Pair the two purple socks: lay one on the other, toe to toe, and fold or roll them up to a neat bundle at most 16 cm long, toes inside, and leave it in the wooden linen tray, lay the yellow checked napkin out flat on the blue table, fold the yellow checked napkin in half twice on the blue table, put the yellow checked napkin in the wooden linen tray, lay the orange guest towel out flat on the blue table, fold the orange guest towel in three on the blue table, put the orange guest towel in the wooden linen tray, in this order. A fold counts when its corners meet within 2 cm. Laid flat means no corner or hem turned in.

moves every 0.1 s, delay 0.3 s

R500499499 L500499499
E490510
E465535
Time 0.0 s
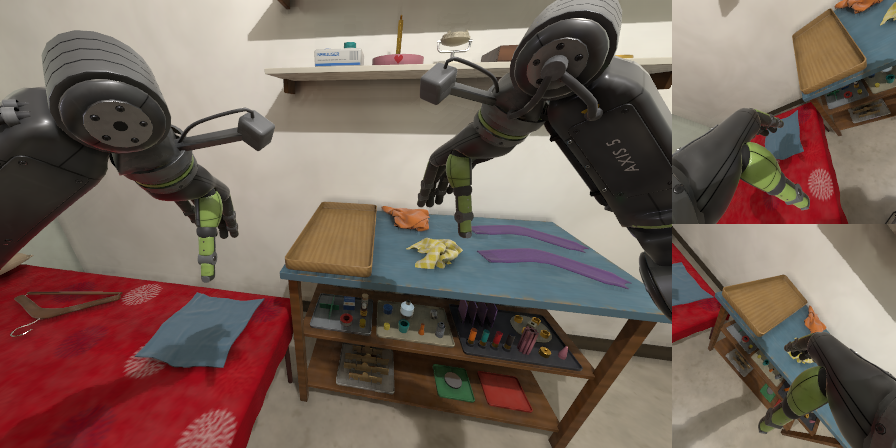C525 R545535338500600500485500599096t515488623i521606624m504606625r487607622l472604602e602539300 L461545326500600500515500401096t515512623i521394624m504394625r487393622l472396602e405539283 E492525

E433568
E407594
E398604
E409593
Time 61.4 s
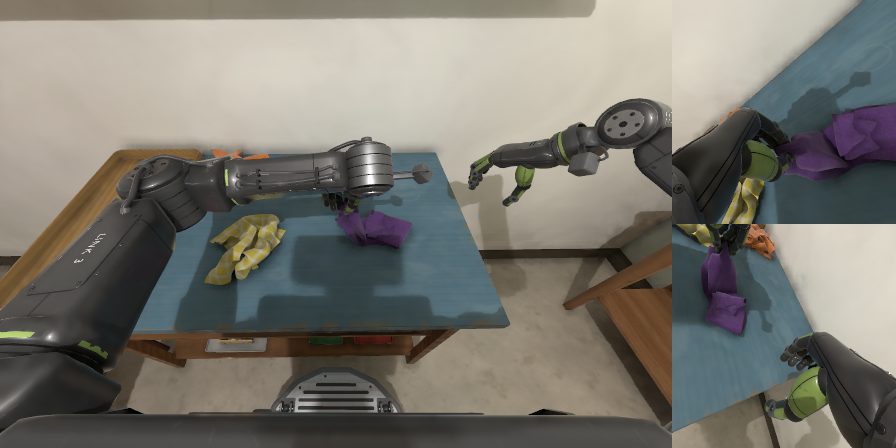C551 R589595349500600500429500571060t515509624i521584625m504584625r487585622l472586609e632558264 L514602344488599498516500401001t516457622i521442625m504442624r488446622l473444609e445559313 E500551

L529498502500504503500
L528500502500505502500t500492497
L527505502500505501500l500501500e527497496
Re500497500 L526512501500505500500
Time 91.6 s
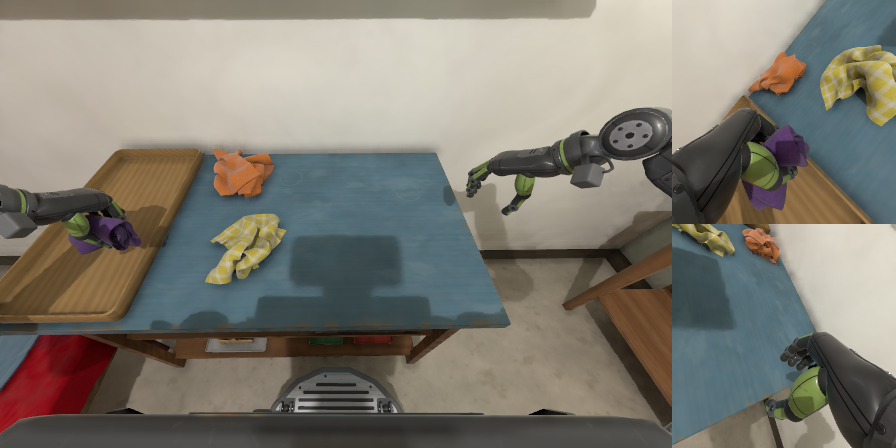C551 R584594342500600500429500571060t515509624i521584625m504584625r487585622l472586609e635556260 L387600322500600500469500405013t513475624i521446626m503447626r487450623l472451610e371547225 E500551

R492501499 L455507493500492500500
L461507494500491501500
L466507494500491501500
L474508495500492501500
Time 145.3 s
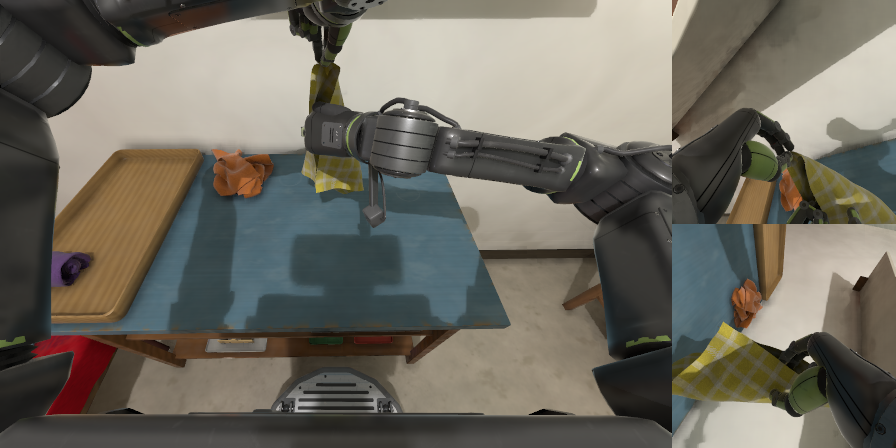C551 R503565355512547588401500514031t515524624i524570626m506570625r490540566l479539560e595551305 L500534363487591540528542414000t514455621i523443624m506446623r490457556l478458551e439512304 E500551

R499499498
hold
R499499499
hold
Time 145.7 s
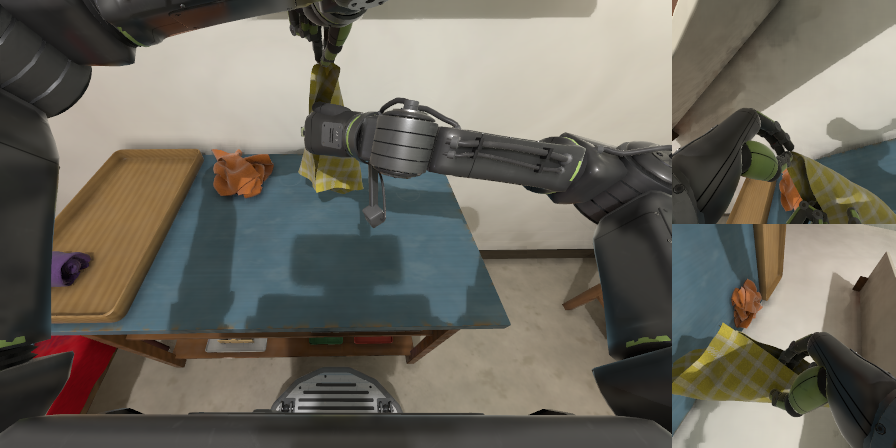C551 R503565355512547588401500514031t515524624i524570626m506570625r490540566l479539560e595551305 L500535363487591540528542414000t514455621i523443624m506446623r490457556l478458551e439512304 E500551

hold
hold
hold
hold
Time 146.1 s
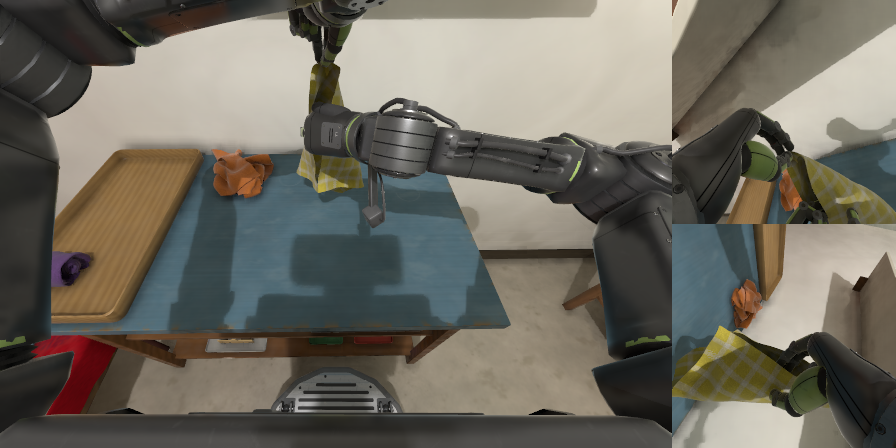C551 R503565355512547588401500514031t515524624i524570626m506570625r490540566l479539560e595551305 L500535363487591540528542414000t514455621i523443624m506446623r490457556l478458551e439512304 E500551

hold
hold
hold
hold
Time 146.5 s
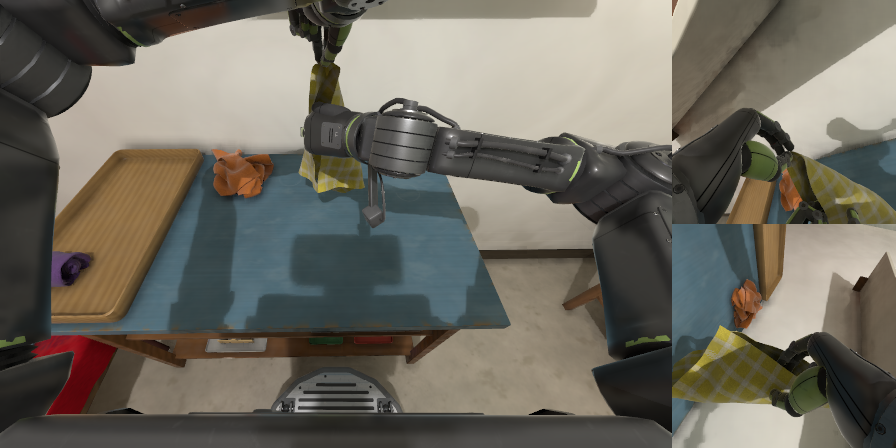C551 R503565355512547588401500514031t515524624i524570626m506570625r490540566l479539560e595551305 L500534363487591540528542414000t514455621i523443624m506446623r490457556l478458551e439512304 E500551

hold
hold
hold
hold
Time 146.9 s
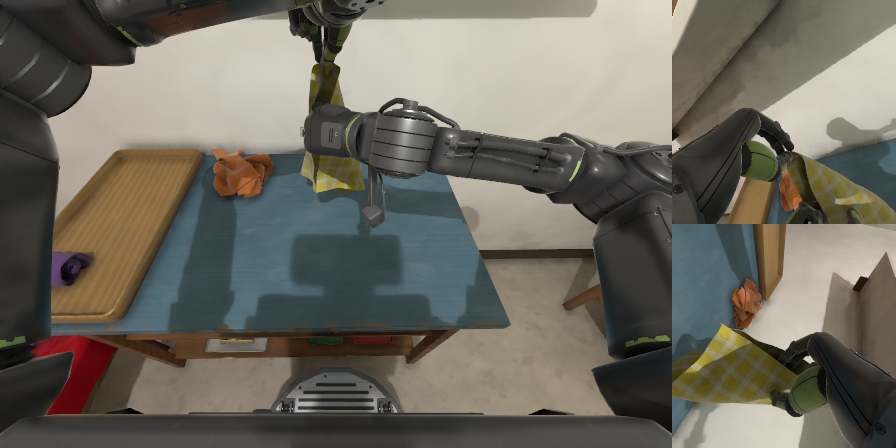C551 R503565355512547588401500514031t515524624i524570626m506570625r490540566l479539560e595551305 L500534363487591540528542414000t514455621i523443624m506446623r490457556l478458551e439512304 E500551

hold
hold
hold
hold
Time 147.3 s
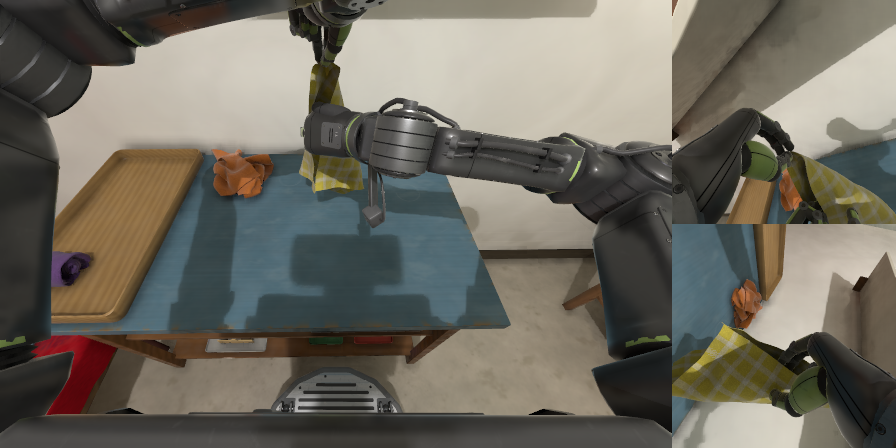C551 R503565355512547588401500514031t515524624i524570626m506570625r490540566l479539560e595551305 L500534363487591540528542414000t514455621i523443624m506446623r490457556l478458551e439512304 E500551

hold
hold
hold
hold
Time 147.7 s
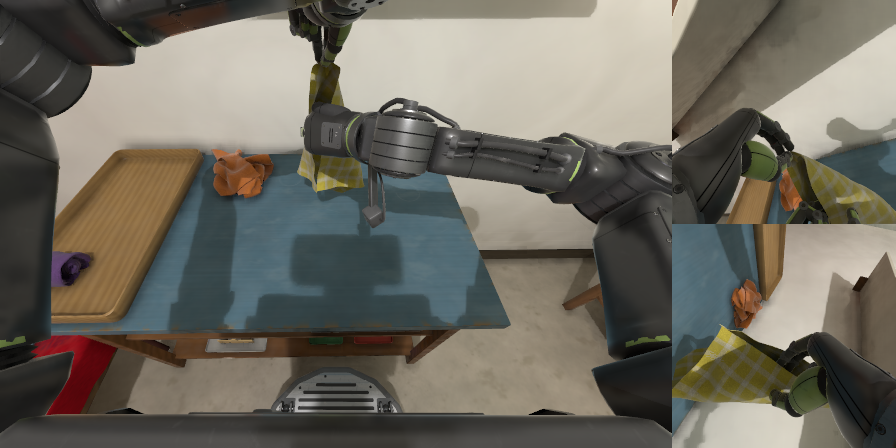C551 R503565355512547588401500514031t515524624i524570626m506570625r490540566l479539560e595551305 L500534363487591540528542414000t514455621i523443624m506446623r490457556l478458551e439512304 E500551

hold
R501500499i500499500
R503501499t500504499i500497499m500497499r500500499l500500499
R505501500t500504500i500495500m500495500
R505502500i500495500
R505503500t500502501m500496501
R504503499t500503501i500497500m500496500l501500500
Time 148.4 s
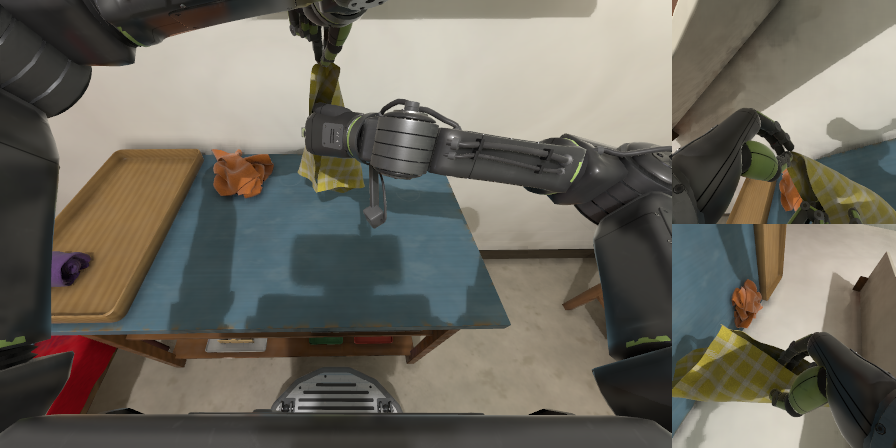C551 R504566355512547588401500514028t515526624i524568625m506569625r490540566l478539560e596551305 L500534363487591540528542414000t514455621i523443624m506446623r490457556l478458551e439512304 E500551

R503504499498500500500t500503500
R502505498497501501500t500503499i500497499m500498499
R501506498496501501500t501508498i499495499m500495499r500500498l500500499
R501508497496501500500t500502500i500499500m500499500r499500500l500500501
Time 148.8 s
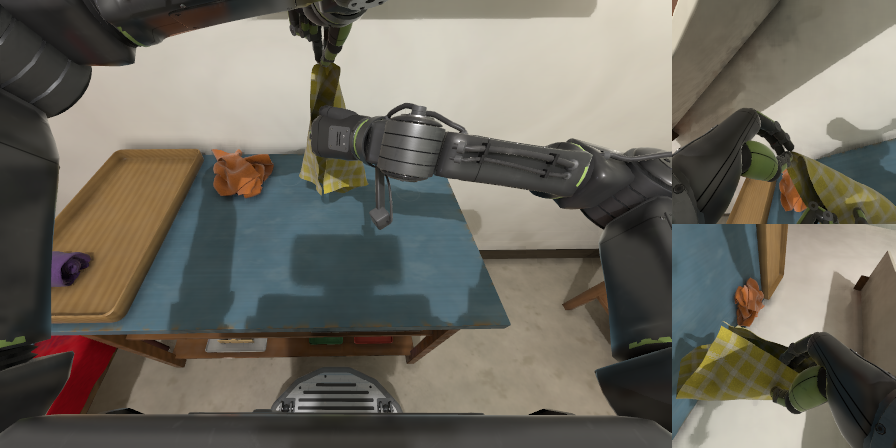C551 R506567355512547587401500514019t515529625i524564625m506563625r490540566l479539559e598552304 L500534363487591540528542414000t514455621i523443624m506446623r490457556l478458551e439512304 E500551

R501509497497501500500t500505499i500498500m500498499r500500499l500500499
R501510496497501501500t499496501i501502501m500501501r500500501l500500501
R501510496496501501500t499498501m500502501r500500501
R501511496496501500500m500502501
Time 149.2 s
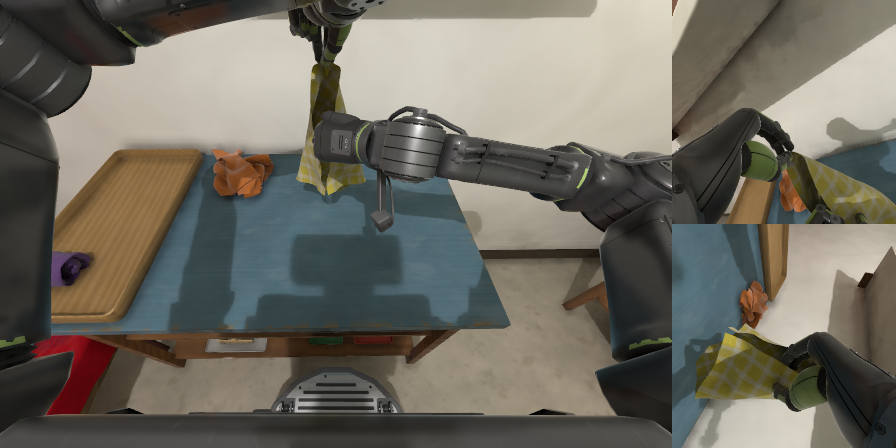C551 R507571355513552584401500515011t516534624i523560625m506560625r490540565l479539559e598554303 L500534363487591540528542414000t514455621i523443624m506446623r490457556l478458551e439512304 E500551

R501511497496501500500
R500510497496501501500
R500510497496501501500
R500510496496502501500
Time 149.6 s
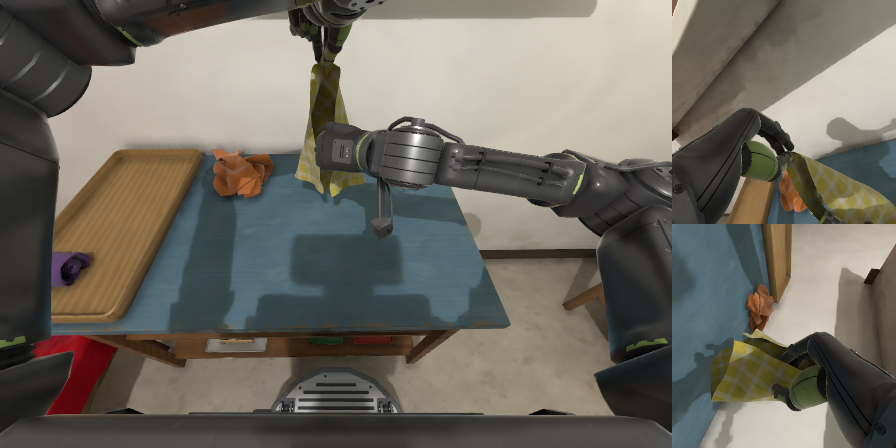C551 R507576353514557581401500517014t515532624i524562626m506562626r490540566l479539560e599556303 L500534363487591540528542414000t514455621i523443624m506446623r490457556l478458551e439512304 E500551

R500509496496502501500
R500509496496501501500
R500508497496501501500
R500506498496502500500
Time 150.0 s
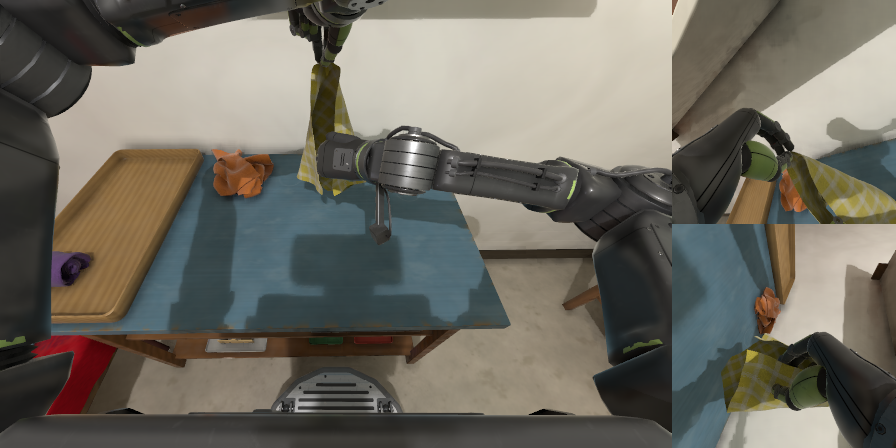C551 R508582352515563577402500519014t515532625i524562626m506562626r490540566l479539560e599558303 L500535363487591540528542414000t514455621i523443624m506446623r490457556l478458551e439512304 E500551

R500503498497501500500
hold
hold
hold
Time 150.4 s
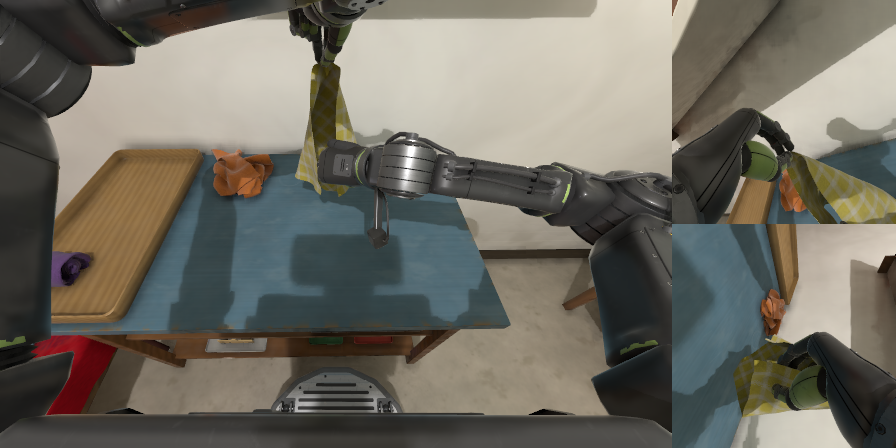C551 R508585351516567573402500521014t515532625i524562626m506562626r490540566l479539560e598559303 L500534363487591540528542414000t514455621i523443624m506446623r490457556l478458551e439512304 E500551

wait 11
R499501497
R499503496
R499506495
R499507494
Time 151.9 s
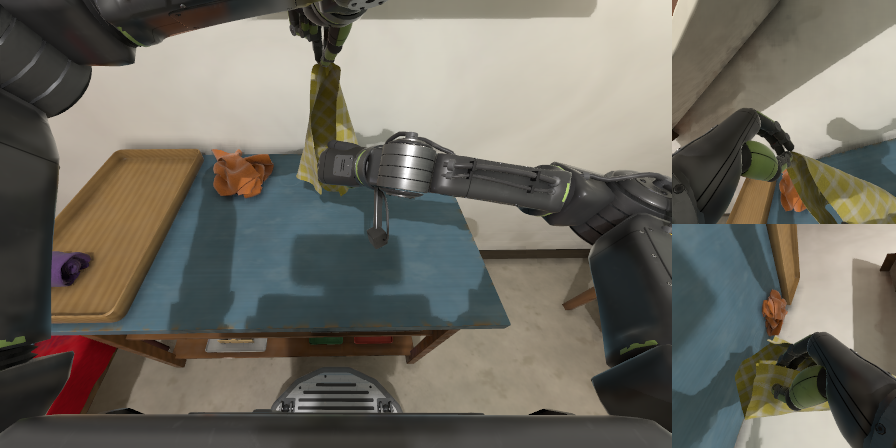C551 R508586351515567573402500521014t515532625i524562626m506562626r490540566l479539560e599559303 L500534363487591540528542414000t514455621i523443624m506446623r490457556l478458551e439512304 E500551

R499507494
R499506495
R499505495
R499504496
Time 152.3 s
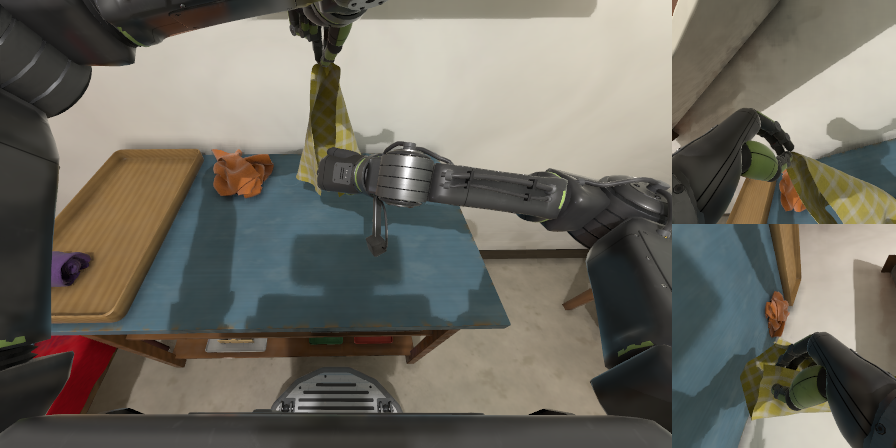C551 R508589349515567573402500521014t515532625i524562626m506562626r490540566l479539560e599561302 L500534363487591540528542414000t514455621i523443624m506446623r490457556l478458551e439512304 E500551

R499502497
hold
hold
R500499499
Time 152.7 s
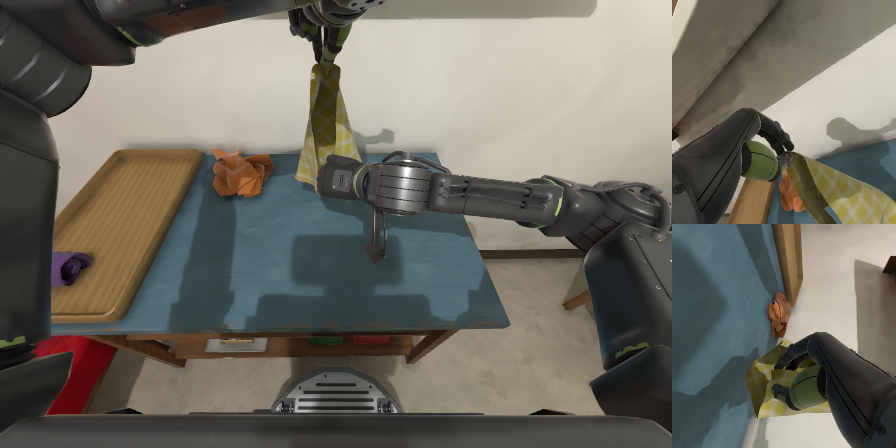C551 R508590348515567573402500521014t515532625i524562626m506562626r490540566l479539560e599563302 L500534363487591540528542414000t514455621i523443624m506446623r490457556l478458551e439512304 E500551

hold
hold
hold
hold
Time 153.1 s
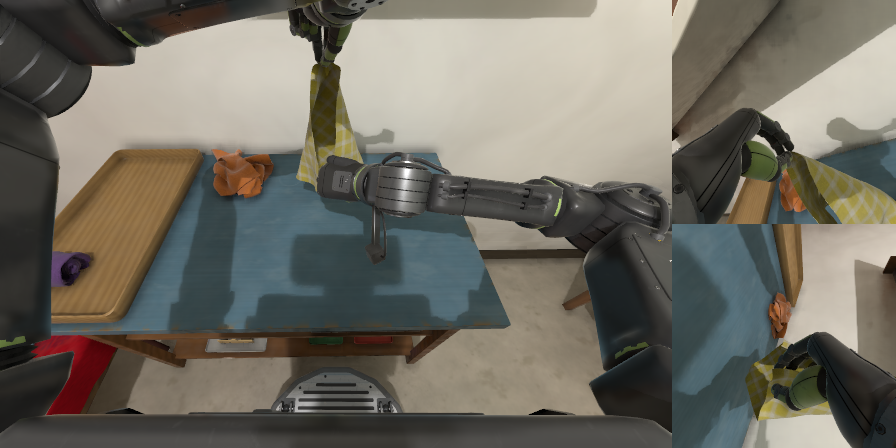C551 R508590348515567573402500521014t515532625i524562626m506562626r490540566l479539560e599563302 L500534363487591540528542414000t514455621i523443624m506446623r490457556l478458551e439512304 E500551

hold
Rt500503500i500497500m500497500
Rt501505499i499497499m500498499
Rt500502500i500498500m500498500
Rt500503499i500498499m500498499
Rt501508498i499496499m500496499r500500498l500500498
Rt501513496i499493498m500494498r500500497l501500497
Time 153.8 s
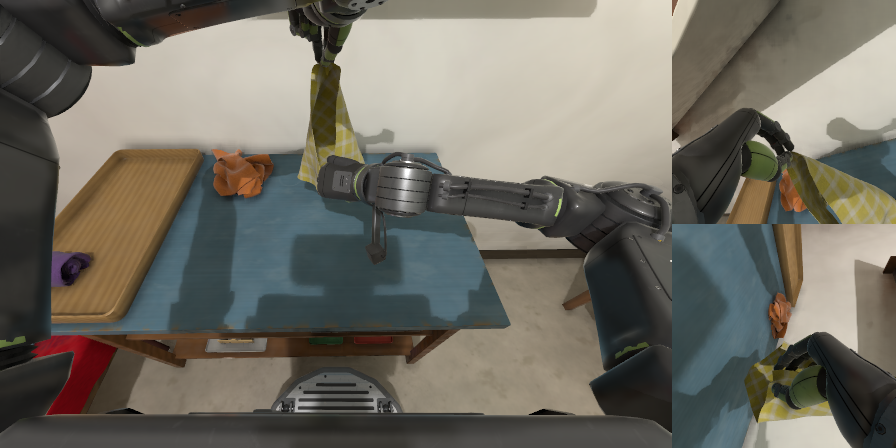C551 R508590348515567573402500521009t515535624i524559625m506560625r490540566l479539560e599563302 L500534363487591540528542414000t514455621i523443624m506446623r490457556l478458551e439512304 E500551

Rt501511496m500495498
Rt501508497i499496499m500496498r500500497l501501497
Rr500500497
Ri499496499l500500498
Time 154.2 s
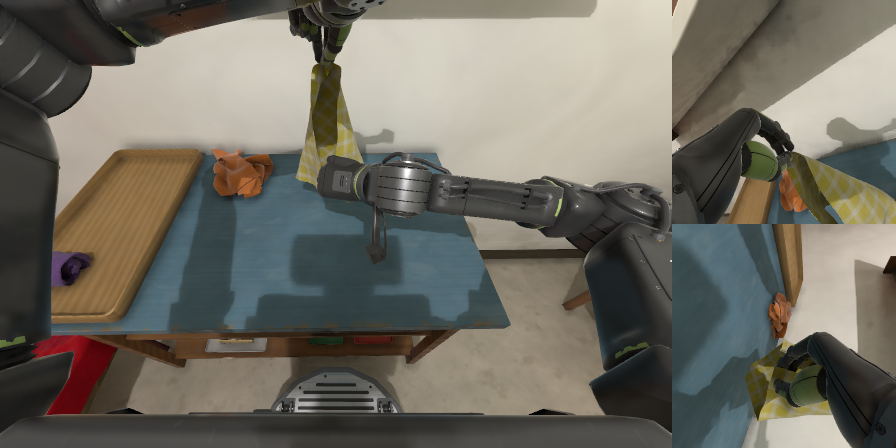C551 R508590348515567573402500521000t516543622i523555624m506555624r490540564l479539557e599563302 L500534363487591540528542414000t514455621i523443624m506446623r490457556l478458551e439512304 E500551

Rr500500497l500500498
Rl500500498
Ri499495498m499496499r500501497l500501498
Rl500501498
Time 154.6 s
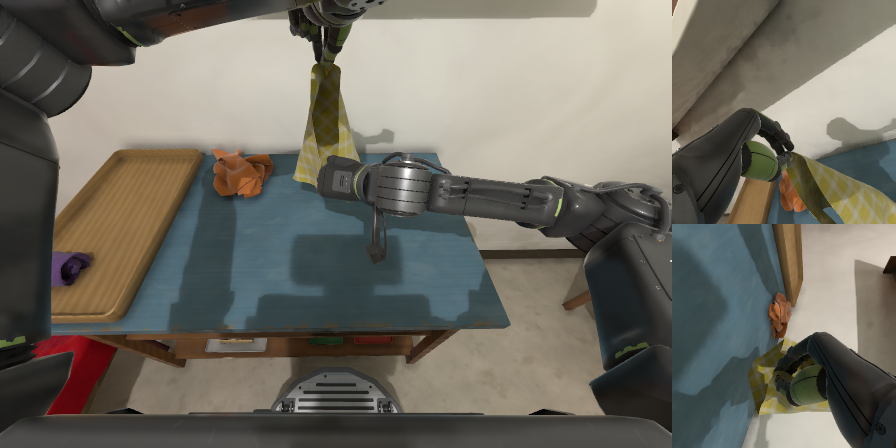C551 R508590348515567573402500521000t516543622i523555625m506555623r490540560l479540554e599563302 L500535363487591540528542414000t514455621i523443624m506446623r490457556l478458551e439512304 E500551

Rt501508497r500501498
Rr500501499l500501499
Rl500501499
Rr499501499
Rr499501499
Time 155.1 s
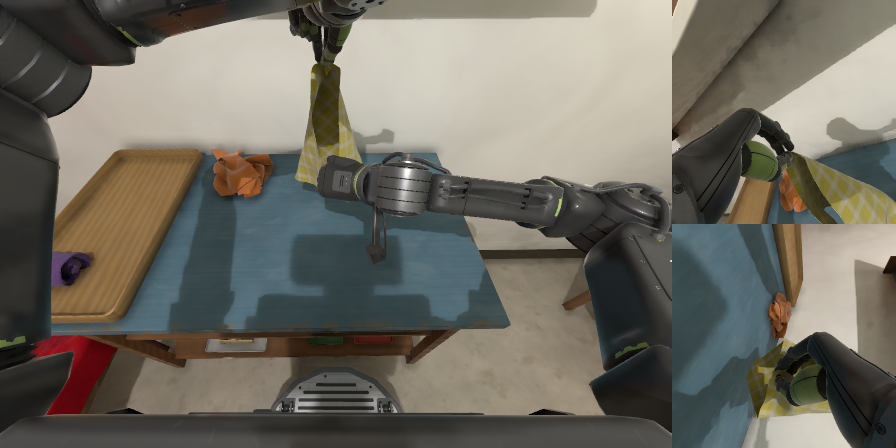C551 R508590348515567573402500521000t516543622i523554624m506554624r490541557l478542551e599563302 L500535363487591540528542414000t514455621i523443624m506446623r490457556l478458551e439512304 E500551

Rr500501499
hold
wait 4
R502498500499501501500e503495499 L496500499500502500500
R505496501497501502500 L493500499499504500500
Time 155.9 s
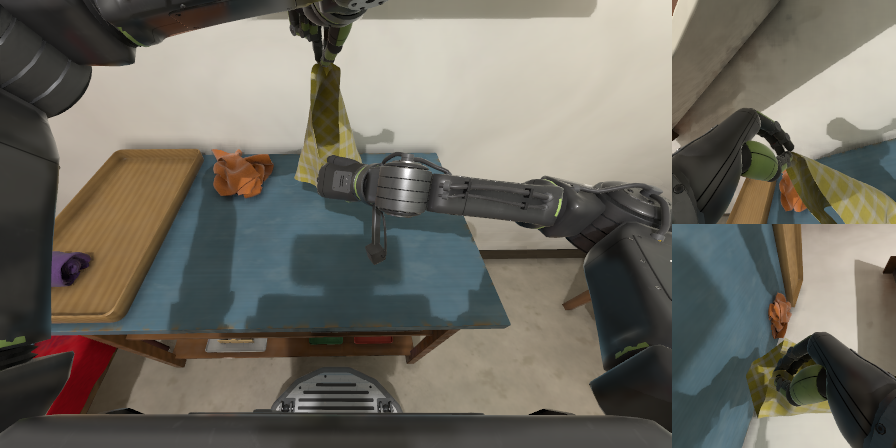C551 R508590348515567573402500521000t516543622i523554624m506554624r490542556l478542551e599563302 L500534363487591540528542414000t514455621i523443624m506446623r490457556l478458551e439512304 E500551

R507494502496502503500 L491501500498505500500
R508494503496502503500 L491502500498506501500
R509494504496502503500 L491502500499507501500
R509493504495502503500 L490502500499507500500
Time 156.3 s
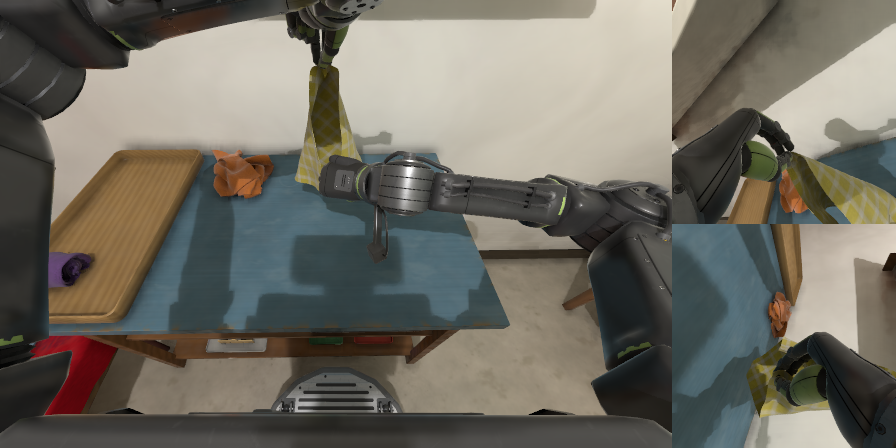C551 R509590348515569570402499522000t516543622i523554624m506554624r490542556l478542551e601562301 L498535363489591540525541412000t514455621i523443624m506446623r490457556l478458551e435514304 E500551

R510492504494503504500 L489504501498508500500
R510491505494503504500 L489505501497509500500e481505495
R510490505494502504500 L489505500497509500500
R510489505494502504500 L489504500498509500500
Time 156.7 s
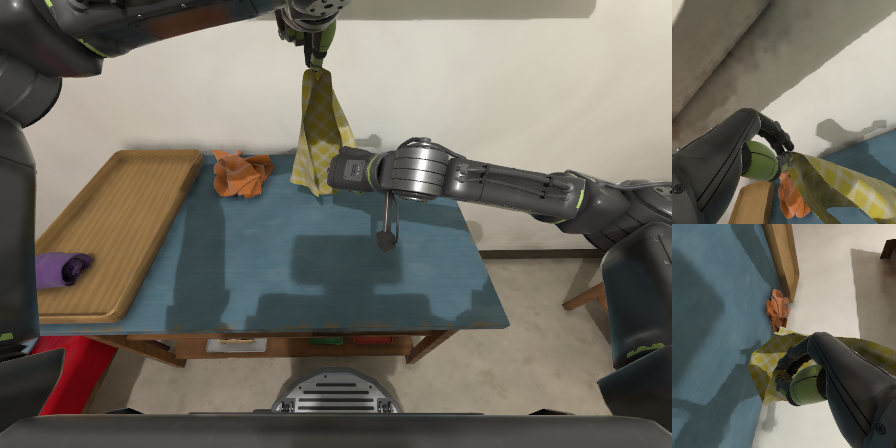C551 R513588350514575565403496525000t516543622i523554624m506554624r490542556l478542551e604560299 L494537364492592539515539409000t515455622i523443624m506446623r490457556l478458551e427516303 E500551

R510488505494503505500 L490505500498509500500
R510489505493503505500 L490506500497509500500
R511489506493503505500 L490507501497510501500
R511488506493503505500 L490507501498511501500
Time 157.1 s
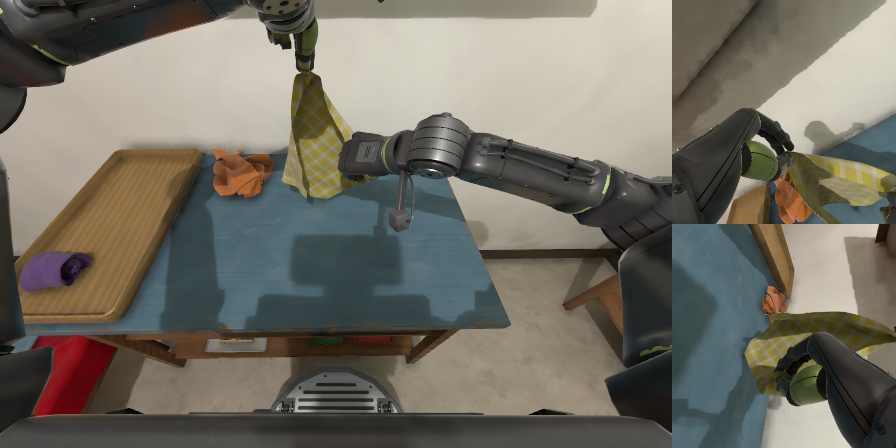C551 R518583352510582556405491530000t516543622i523554624m506554624r490542556l478542551e607557297 L489539364497594535501535406000t515455622i523443624m506446623r490457556l478458551e419518301 E500551

R510488506493503505500 L490506500498510500500
R510488506493503505500 L489506500497510500500
R509488507493503505500 L490507501497510500500
R509487507493504505500 L491508501497510500500
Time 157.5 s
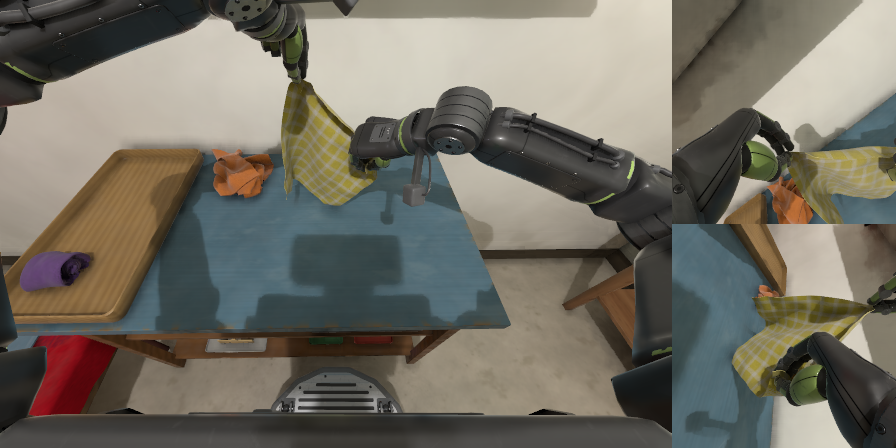C551 R523579355506588546407488535000t516543622i523554624m506554624r490542556l478542551e610554295 L485543365501595532486532406000t515455622i523443624m506446623r490457556l478458551e412523299 E500551

R509486507493504504500 L492509500497511500500
R508486506493503504500 L493509500498511501500
R507486506493503505500 L493509500498510501500
R507487506493503505500 L494508500497509500500
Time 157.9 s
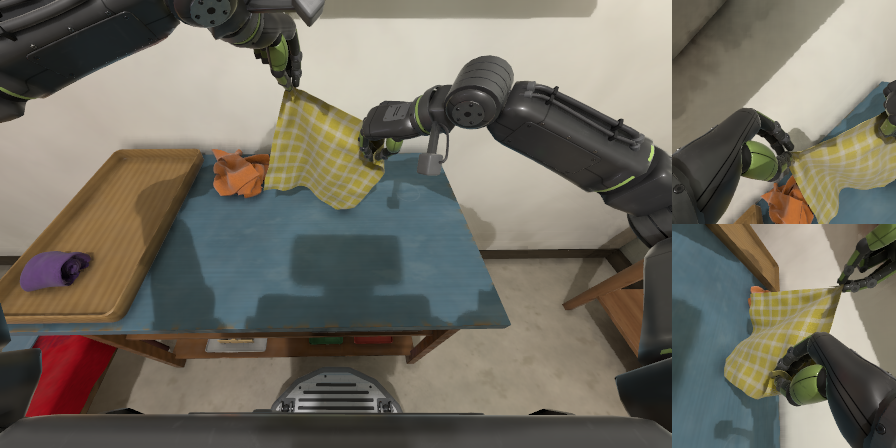C551 R527574358502593536410485542000t516543622i523554624m506554624r490542556l478542551e611552295 L482547365505596527471527408000t515455622i523443624m506446623r490457556l478458551e406527296 E500551

R506487507494503505500 L495509500497509500500
R505487507494503504500 L496509499498509500500e494505497
R504487506494503504500 L496509499498509500500
R503487505494502504500 L497508500498509500500
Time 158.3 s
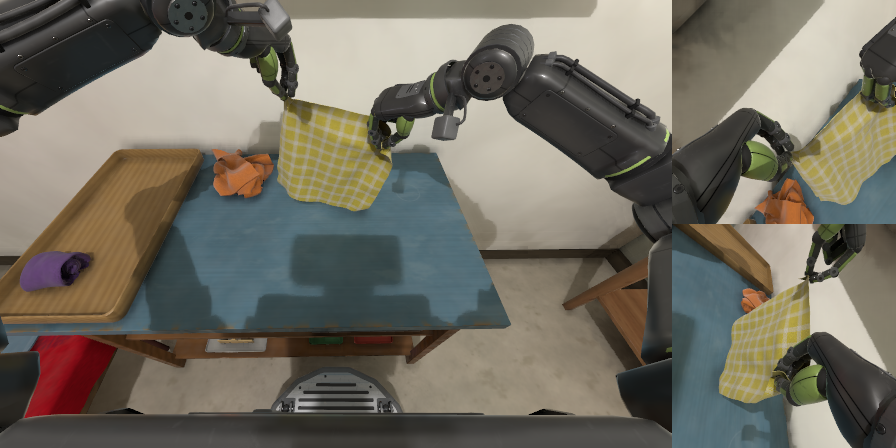C551 R529570360497596527413484547000t516543622i523554624m506554624r490542556l478542551e610551296 L480551366508597523460524412000t515455622i523443624m506446623r490457556l478458551e402531295 E500551

R503488505495502504500 L498508500498508501500
R503488505495502504500 L498507499498507501500
R503490504495502503500 L499506499498507500500
R502491504496502503500 L499505499498507500500
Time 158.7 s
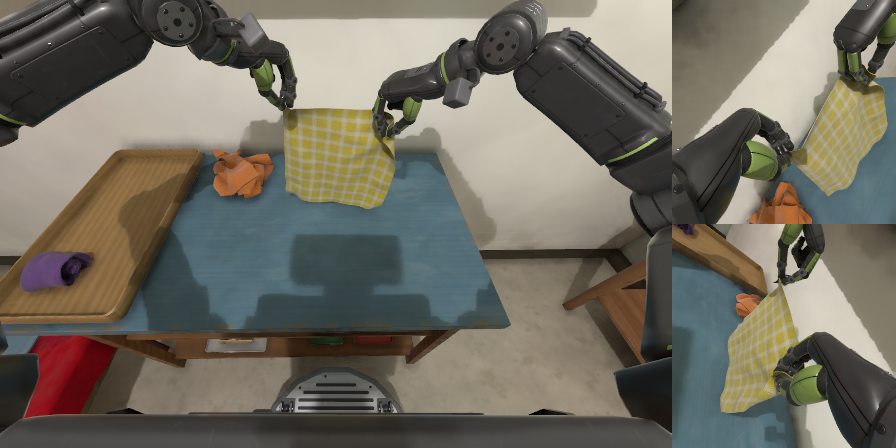C551 R531565363491598519416483551000t516543622i523554624m506554624r490542556l478542551e608549297 L478555366510598518448521417000t515455622i523443624m506446622r490457556l478458551e401534294 E500551

R501491503496502503500 L499505499499506500500
R501492503497502502500 L500505499499505500500
hold
L499500499
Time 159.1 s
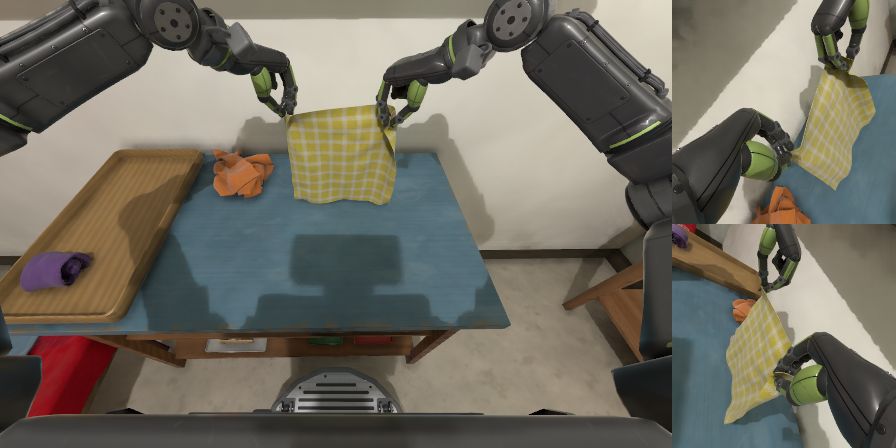C551 R531560365486598511418483555000t516543622i523554624m506554624r490542556l478542551e606548299 L478559366511598514439518423000t515456622i523443625m506446622r490457556l478458551e400536295 E500551

hold
hold
hold
L500499499
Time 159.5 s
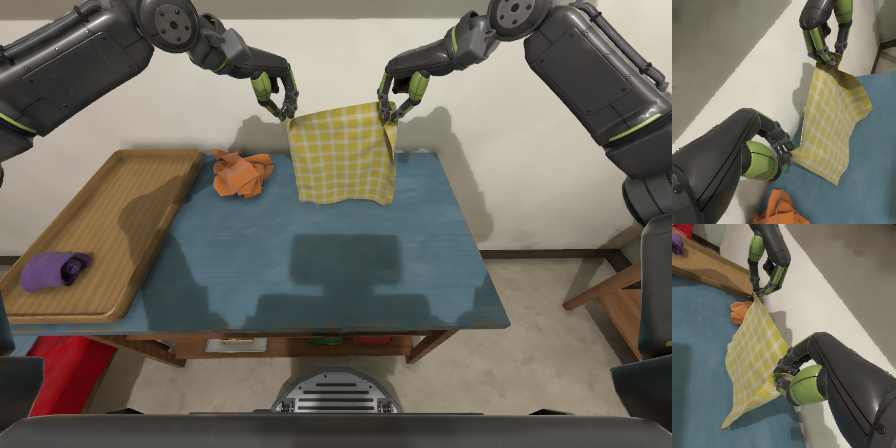C551 R531559366486598510419483556000t516543622i523554624m506554624r490542556l478542551e606547299 L478559366512598513437518424000t515456622i523442625m506446622r490457556l478458551e400537295 E500551

hold
R501499500
hold
hold
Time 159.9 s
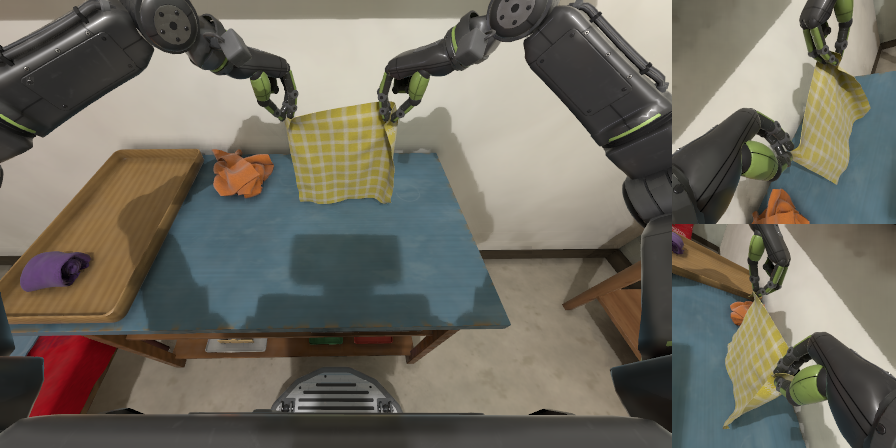C551 R531559366486598510419483556000t516543622i523554624m506554624r490542556l478542551e606547299 L478559366512598513437518424000t515456622i523442625m506446622r490457556l478458551e400537295 E500551

hold
hold
hold
hold
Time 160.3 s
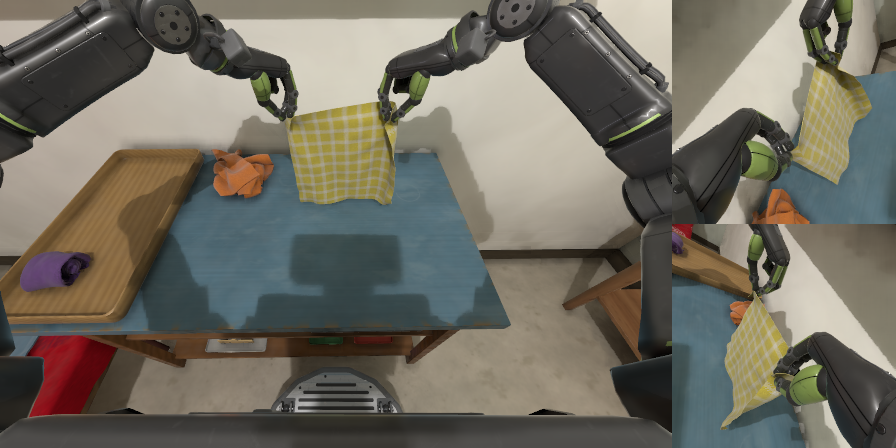C551 R532560366486598510419483556000t516543622i523554624m506554624r490542556l478542551e606547299 L478559366512598513437518424000t515455622i523442625m506446622r490457556l478458551e400537295 E500551

hold
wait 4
R500499504499500500500 L500499504
R500499510499499500500e492495505 L500499510e504501503
R500500515499498499500 L500499514
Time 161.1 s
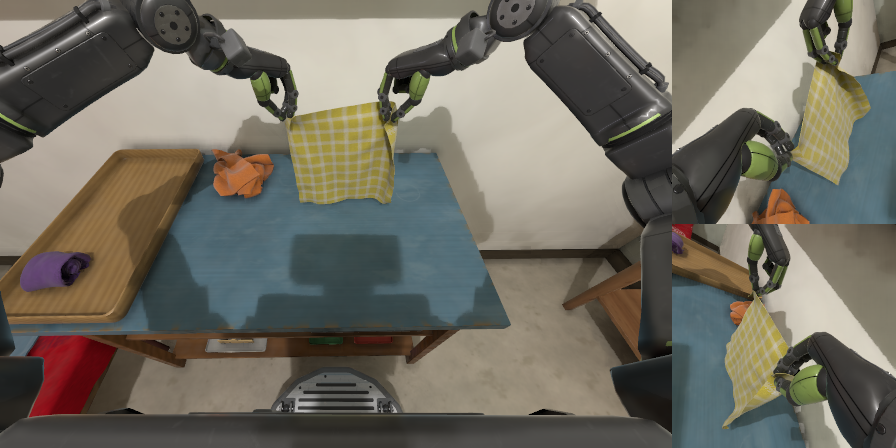C551 R532560366486598510419483556000t516543622i523554624m506554624r490542556l478542551e606547299 L478559366512598513437518424000t515455622i523442625m506446622r490457556l478458551e400537295 E500551

R500500516 L500499516
R501500516500499499500 L500499517
R501499515500498499500 L500499515
R500500512500498499500 L499499511
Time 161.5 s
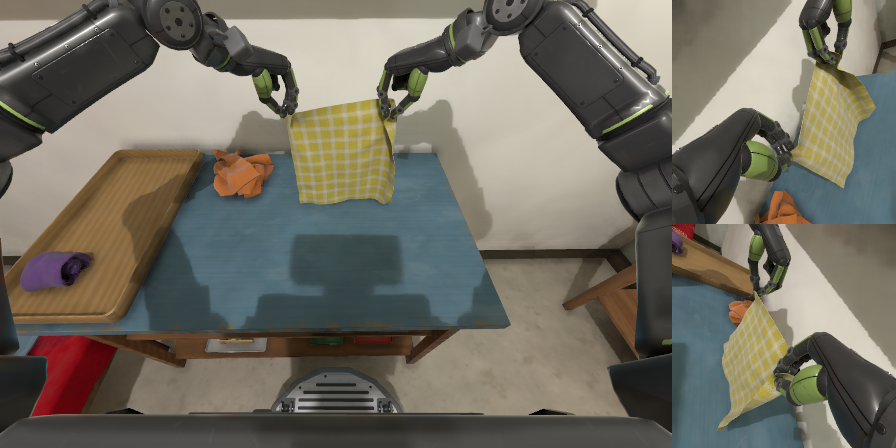C551 R532560372487599508418484555000t516543622i523554624m506554624r490542556l478542551e601546302 L478560372512598513437517424000t515455622i523442625m506446622r490457556l478458551e404537297 E500551

R500501507500498499500 L499499507
R500502501499497498500 L499500501
R500504497499496497500 L500503497
R499507494499496497500 L499507493
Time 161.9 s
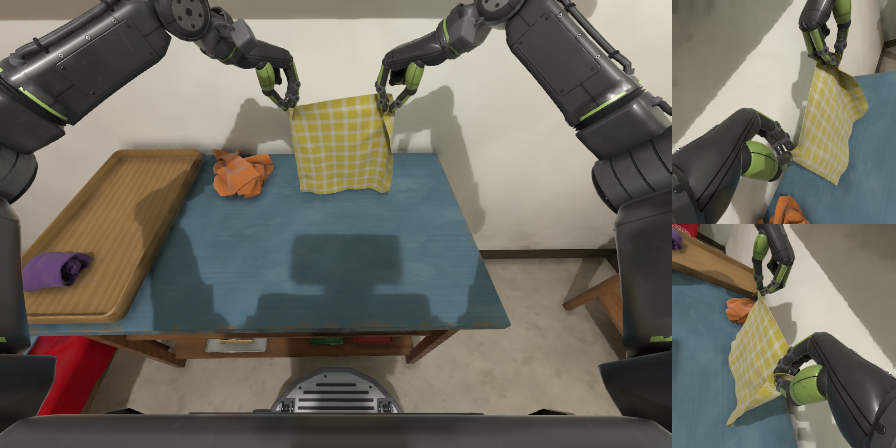C552 R532561377488599507416486553000t516543622i523554624m506554624r490542556l478542551e596545304 L478560377512598513437517424000t515455622i523442625m506446623r490457556l478458551e407538300 E500551

R500510492499496497500 L499510491
R500512491499496497500 L499512490
R499513490498495497500 L499513490
R499513488498495497500 L499513488500501501500
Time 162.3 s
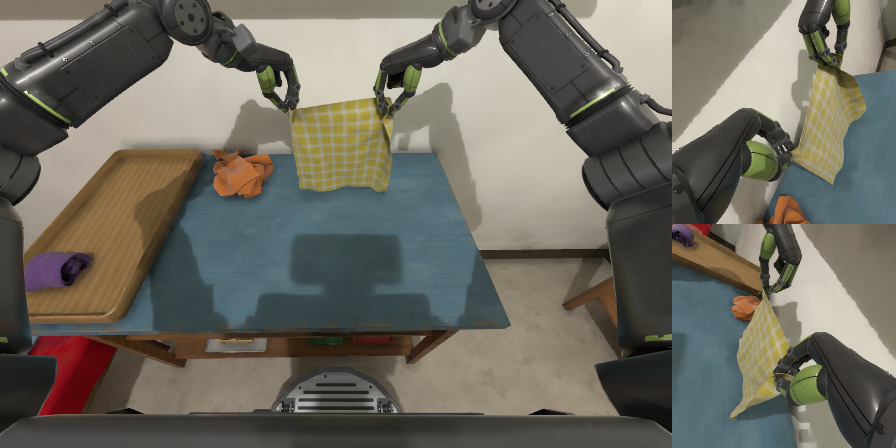C551 R532564376492600505412490547000t516543622i523554624m506554624r490542556l478542551e595546305 L477563375512598513437518424000t515455622i523442625m506446623r490457556l478458551e405539299 E500551

R499513487499494497500 L500514487499501501500e493503495
R500514484500493496500 L500516484499502501500
R500516482499493496500 L500516483499502501500
R500518480499494496500 L500518481
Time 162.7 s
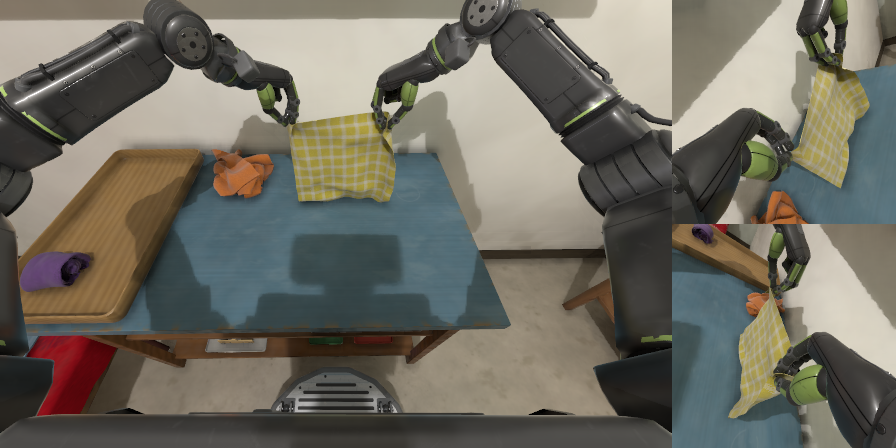C551 R532569372495600502409495541000t516543622i523554624m506554624r490542556l478542551e596548304 L477568371511599513436517425000t515455622i523442625m506446623r490457556l478458551e402542296 E500551

R500520479499494497500 L500520479499501501500
R501521477499494496500e511507493 L500521476499502501500
R501521476500493496500 L500521475499502501500
R500521475500493496500 L499522475499502501500
